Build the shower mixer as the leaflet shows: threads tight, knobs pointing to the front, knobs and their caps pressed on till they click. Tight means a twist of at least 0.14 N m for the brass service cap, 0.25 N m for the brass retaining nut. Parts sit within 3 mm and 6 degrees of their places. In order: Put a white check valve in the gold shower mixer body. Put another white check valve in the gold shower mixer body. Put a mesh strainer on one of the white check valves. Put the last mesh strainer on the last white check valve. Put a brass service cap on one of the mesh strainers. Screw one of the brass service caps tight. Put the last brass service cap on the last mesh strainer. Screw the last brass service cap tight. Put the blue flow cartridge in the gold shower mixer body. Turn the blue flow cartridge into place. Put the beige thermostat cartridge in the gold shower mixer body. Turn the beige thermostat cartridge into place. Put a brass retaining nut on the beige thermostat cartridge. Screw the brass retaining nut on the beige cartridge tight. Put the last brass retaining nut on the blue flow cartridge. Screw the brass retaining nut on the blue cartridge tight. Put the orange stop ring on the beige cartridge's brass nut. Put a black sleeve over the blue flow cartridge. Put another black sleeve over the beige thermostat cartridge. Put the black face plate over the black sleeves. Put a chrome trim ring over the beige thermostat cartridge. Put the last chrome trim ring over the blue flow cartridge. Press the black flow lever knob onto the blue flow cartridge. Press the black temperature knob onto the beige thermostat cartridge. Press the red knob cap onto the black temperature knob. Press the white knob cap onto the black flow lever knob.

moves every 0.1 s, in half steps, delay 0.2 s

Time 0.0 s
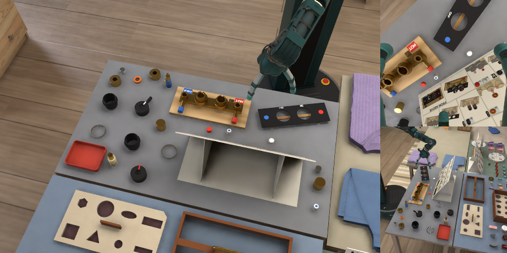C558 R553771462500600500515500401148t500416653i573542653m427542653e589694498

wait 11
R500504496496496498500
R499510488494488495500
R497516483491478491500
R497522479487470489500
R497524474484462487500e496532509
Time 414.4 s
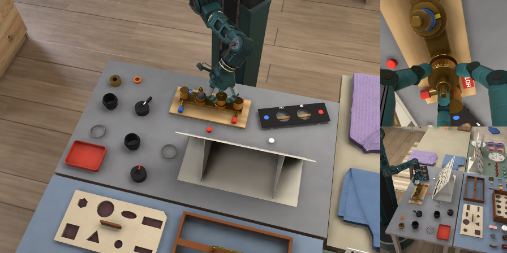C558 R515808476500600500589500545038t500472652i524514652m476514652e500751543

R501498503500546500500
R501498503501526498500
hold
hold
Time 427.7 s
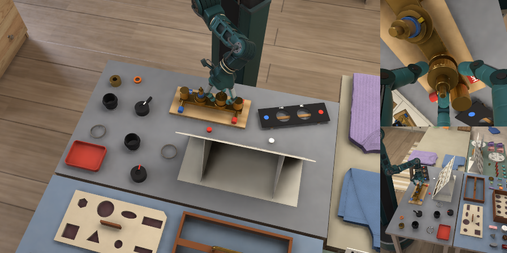C558 R515808476500600500594499535049t500467653i528516652m472516652e501750540

R499500502498390499500
R499500502498394499500
R500500500498398499500
R501498498496414498500
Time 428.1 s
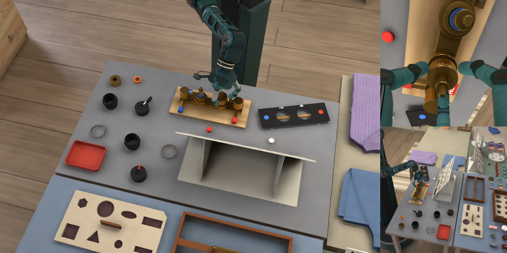C558 R515808477500600501541499591049t500467653i528516652m471516652e496751551

R499498497496452498500
R498500499498484499500
hold
Rt500505500i497498500m503498500
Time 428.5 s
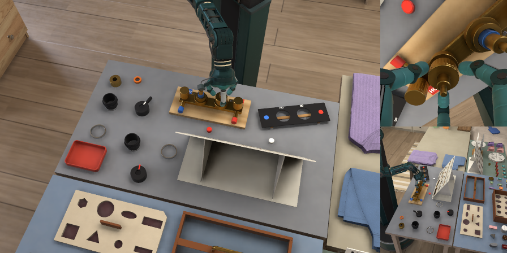C558 R515808476500600500494500600049t500467653i529517652m471516652e494750557

Rt500506500i496498500m504498500
Rt500506500
Rt500501499i496498500m504498500
Rt500500499i500500501m504498500
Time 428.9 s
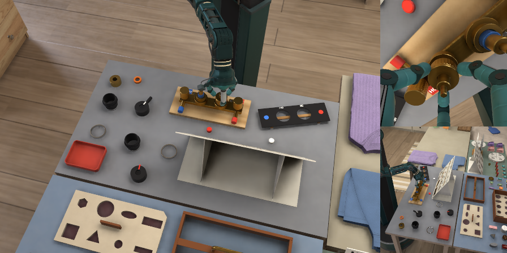C558 R515808476500600500494500600043t500471653i526515652m474515652e494750557

Rm504498500
Rt500507498i495497498m504498498
Rt500512497i488493495m510494496
Rt500516495i482490492m515491493
Rm515491493
R499498502500508500500t500511496i488493495m511493495
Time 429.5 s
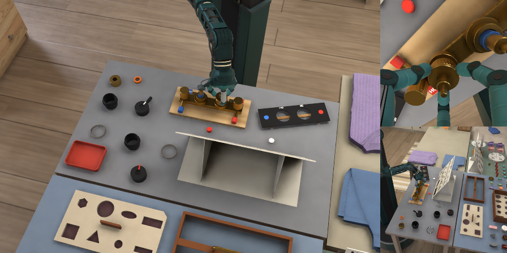C558 R515808476500600500494500600039t500472652i525514652m477513652e494750557

R499498502500528500500i489494496m510494496
R502500501502546501500i489493495m511493495
R502500501502554501500t500513495i487492494m512492494
R499500502500556500500t500510496i489493495m510494495
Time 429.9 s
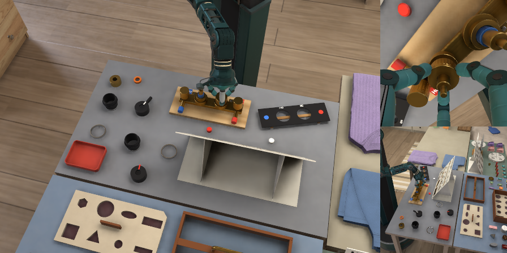C558 R515808476500600500506500600039t500472653i524514652m477513652e494750557

R499500502500556500500t500512496i488492495m511493495
R499500502500554500500t500511496i489493495m511493495
R499500502502554501500m511493495
R499500502502554501500i490493496m510493496
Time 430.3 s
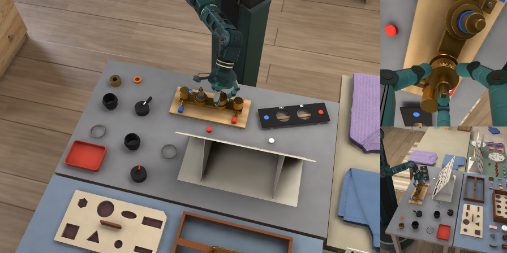C558 R515808476500600500545500590039t500472652i524514652m477513652e495751553

R499498502502554501500m510493496
R499498502500554500500i490493496m510493496
R499500502500554500500i489493495m511492495
R501500503502554501500t500510497i490493496m510493496
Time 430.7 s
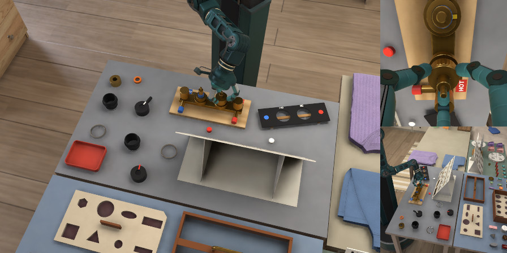C558 R515808476500600500575500566039t500472652i524514652m477514652e497751547

R501498503502554501500t500511497i489493496m511492495
R501498503502554501500t500511496i490493496m511492495
R501498503501554498500t500513495i488492495m513491494
R501498503501546498500t500514495i486491494m514490493
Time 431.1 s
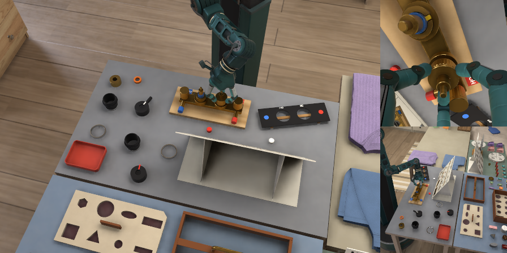C558 R515808476500600499595500532039t500472653i524514652m476514652e500751541

R501498503500526500500t500514494i485491493m515489492
R501498503502508501500i485491493m515489492
Ri486491493m515489492
Ri486491494m515489493
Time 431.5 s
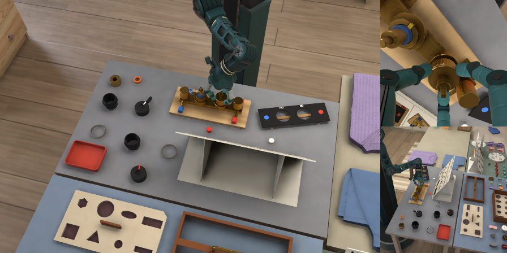C558 R515808476500600499600500506038t500473652i524514652m477514652e503750537

Rt500509497i491494496m509493496
Rt500501500i498499500m502499500
Rt500499500i501500500m499500500
Rt500499500i501501500m499501500
Rt500498499i502501499m499501499
Rt500498500i502501500m499501500
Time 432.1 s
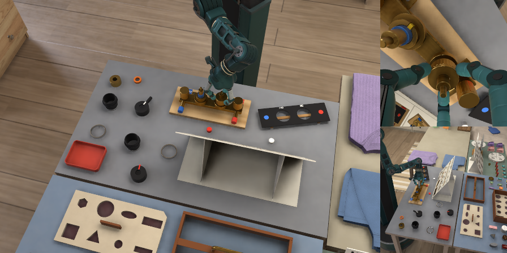C558 R515808476500600500600500506042t500471653i525514653m475515653e503750536

Rt500497500i503502500m498501500
Rt500498500m498501500
Rm499501500
hold
R500500500500484500500
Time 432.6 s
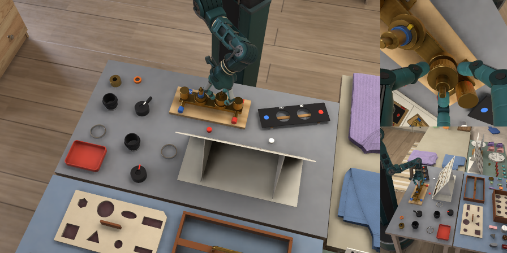C558 R515808476500600500600500506048t500468653i528516652m472516652e503750536

R500500500500444500500m499500500
R499502502498408499500
R499500502498394499500
R499498502500392500500
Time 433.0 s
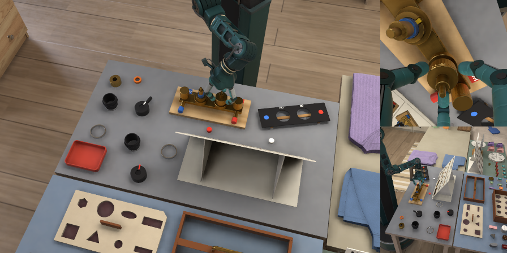C558 R515808476500600501595500532049t500467652i528516652m472516652e502750539

R500500500500390500500
R498500499498392499500
R498500499499398497500
R500498500498410499500
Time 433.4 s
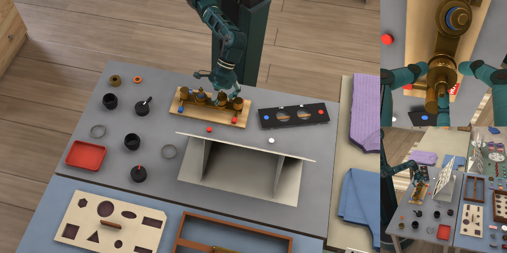C558 R515808477499600501545499589049t500467652i528516652m472516652e496751550

R501498498496444498500
R499500497496476498500
hold
Rt500503500i498499500m502499500
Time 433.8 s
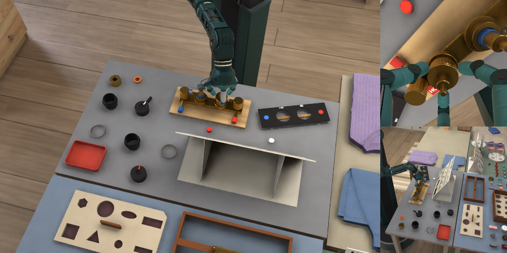C558 R515808476500600500494500600049t500467652i528516652m471516652e494750557

Rt500505500i496498500m504498500
hold
Rt500505500i496498500m504498500
Rt500499500i496498500m504498500
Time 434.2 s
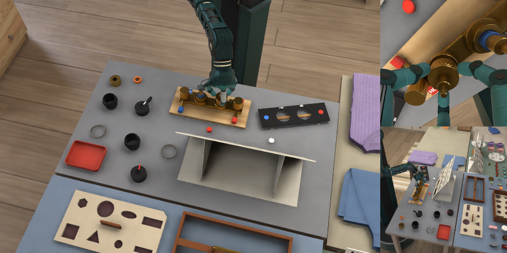C558 R515808476500600499493501600044t500470652i526515652m474515652e494750557

Rt500499500i501500500m501499500
Rt500506498i494496498m506497498
Rt500512496i488493495m512493495
R500500500502504501500t500515494i482490492m517490492
R500500500502522501500
R499500502500542500500
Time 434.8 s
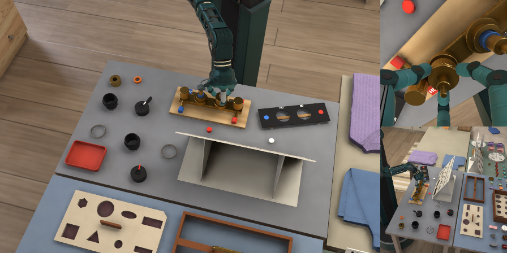C558 R515808476500600500494500600039t500472652i524514652m476514652e494750557

R499500502500552500500
R499500502500556500500
R502500501500556500500
R502500501500554500500
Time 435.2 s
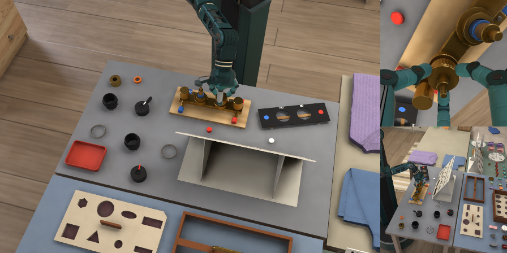C558 R515808476500600500523500597038t500472652i524514652m477514652e494750555

R501500503500554500500
R499500502502554501500
R500500500502554501500
R502498501502554501500
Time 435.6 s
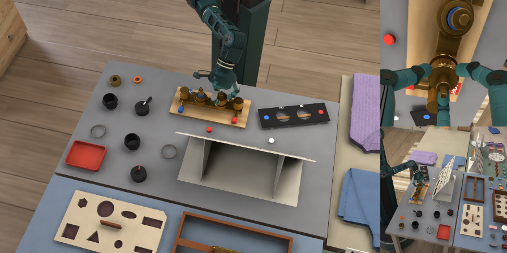C558 R515808476500600499559500581038t500472652i523514652m477513652e496751551

R501498503500554500500
R499500502500556500500
R501500503500554500500
R501498503502554501500
